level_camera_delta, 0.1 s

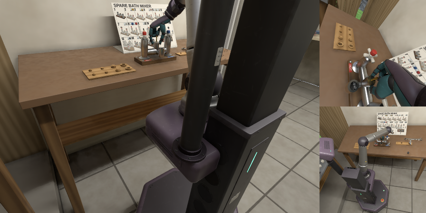R -7 211 987, 0 100 0, -100 0 10, 11, tips 6 30 123, 15 68 125, 7 45 69, -9 41 63, -22 40 57. Base. Camera 1151, 3 53 85, 100 -5 0

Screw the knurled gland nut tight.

R501499498500500500503t509494501i499503500m500500499r500500500l500500500 B500500500
